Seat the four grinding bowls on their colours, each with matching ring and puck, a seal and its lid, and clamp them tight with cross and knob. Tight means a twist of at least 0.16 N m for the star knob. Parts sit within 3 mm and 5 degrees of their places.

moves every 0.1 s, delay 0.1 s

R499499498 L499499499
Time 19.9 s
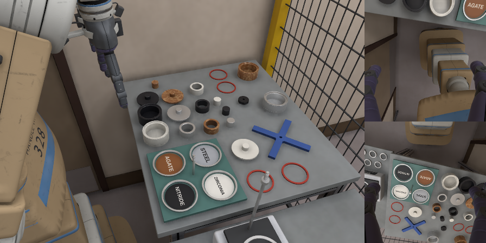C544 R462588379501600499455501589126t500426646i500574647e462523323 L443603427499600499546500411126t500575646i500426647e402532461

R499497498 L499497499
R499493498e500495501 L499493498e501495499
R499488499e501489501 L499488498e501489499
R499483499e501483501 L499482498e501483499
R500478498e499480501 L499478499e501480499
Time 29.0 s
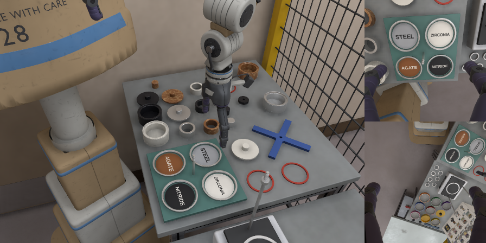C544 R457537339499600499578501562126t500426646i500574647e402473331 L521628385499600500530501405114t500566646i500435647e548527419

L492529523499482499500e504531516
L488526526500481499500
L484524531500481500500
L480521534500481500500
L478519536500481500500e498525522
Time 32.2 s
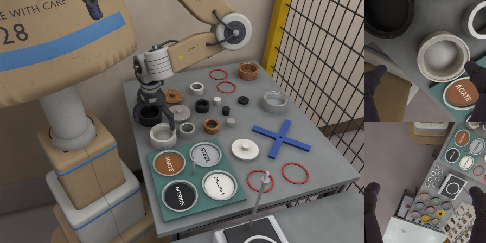C544 R457537339499600499578501562126t500426646i500574647e402472331 L477664425499600499595500468114t500566646i500435647e532581425

L508500495
L511501494
L513503494
L513506494
L509509496
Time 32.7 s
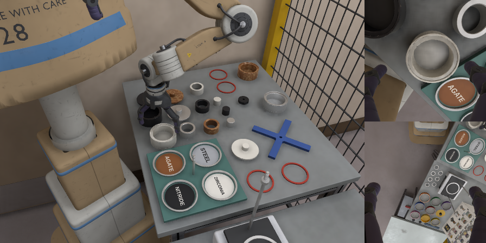C544 R457537339499600499578501562126t500426646i500574647e402472331 L482666422500600499595500468114t500566646i500435647e537577429

L504511498
L500511500e498503512
L498509500
L498505500
L499503500
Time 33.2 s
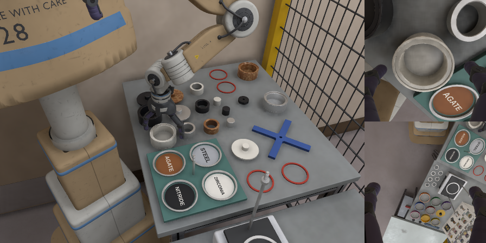C544 R457536339499600499578501562126t500426646i500574647e402472330 L485672421500600500595500468114t500566646i500435647e537577434

L499501501
hold
hold
hold
Lt500494500i500504500
hold
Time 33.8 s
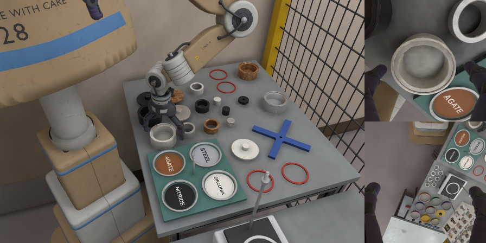C544 R457537339499600499578501562126t500426646i500574647e402472330 L485673421499600499595500468114t500566646i500435647e537577435

Li500504500
Li500504500
Lt500499500i500504500
Lt500502500i500504500
Lt500504500i500504500
Li500504500
Li500504500
Li500504500
Li500505500
Lt500493500i500506500
Lt500481501i500523500
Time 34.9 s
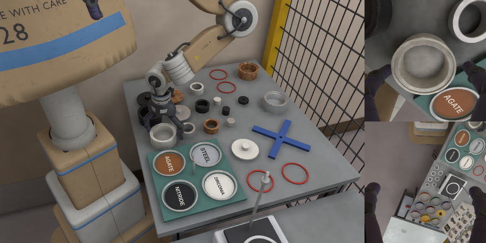C544 R457537339499600499578501562126t500426646i500574647e402472330 L485673421499600499595500468101t500563646i500446647e537577435

Lt500468499i500542494
Lt500463496i500554487
Lt500465496
Lt500461493i500553483
hold
Lt500462493
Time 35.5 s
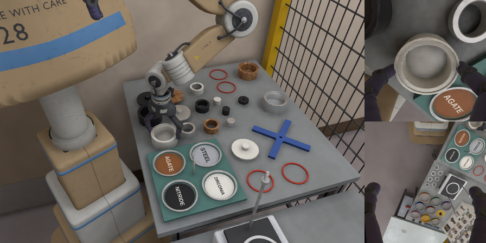C544 R457537339499600499578501562126t500426646i500574647e402472330 L485673421499600499595500468083t500552647i500452647e537577435

Li500554483
hold
L498497500
L499495500
L498492500
L498487500
L498482500
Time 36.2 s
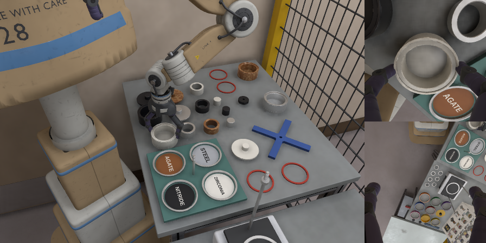C544 R458537339499600499578501562126t500426646i500574647e402472330 L485671421499600499595500468083t500551646i500452647e537577435

L499476500
L502474499500499499500
L507474498500498499500
L515478497501497500500
L524485496501495500500
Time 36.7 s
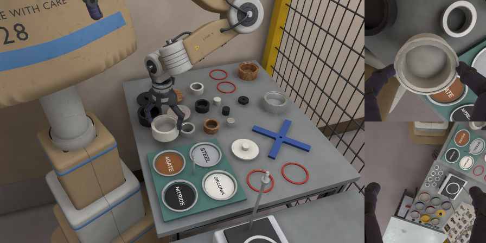C544 R457536339499600499578501562126t500426646i500574647e402472330 L487660421499600499595500470083t500551646i500452647e539574431

L531491495500494499500
L535494495500493499500
L540495494500492500500
L542495492500491500500
L543495489499491499500
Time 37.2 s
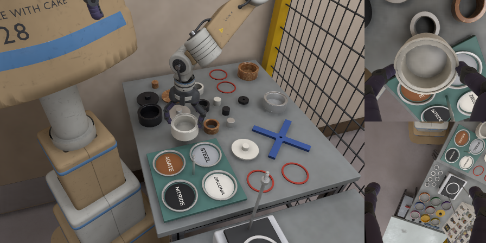C544 R458536339499600499578501562126t500426646i500574647e402472330 L505658418499600500598501482083t500551646i500452647e546561443

L542495485499489499500
L538496480500488499500
L535496475500486499500
L531496469500485499500
L526497467500485500500
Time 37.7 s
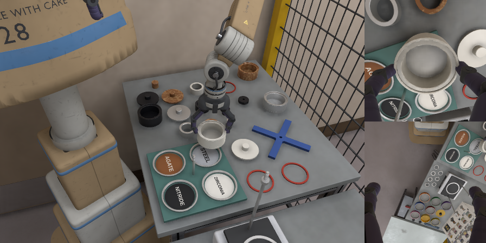C544 R458536339499600499578501562126t500426646i500574647e402472330 L526658408500600499600500504083t500551646i500452647e548554447

L523498463500485500500
L521498461500484499500e500501467
L516498460499484499500
L509498461499486499500
L499498465500488499500
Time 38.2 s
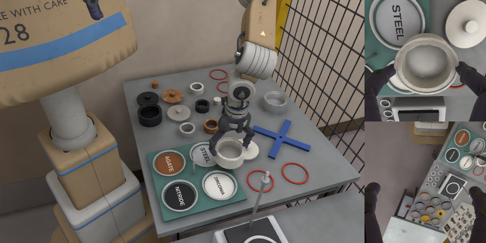C544 R458536339499600499578501562126t500426646i500574647e402472330 L538659388499600499595501531083t500551646i500452647e548555432

L490498468500490499500
L484498475500492499500
L482498479499494499500
L483499484499496499500
L485503488500497500500
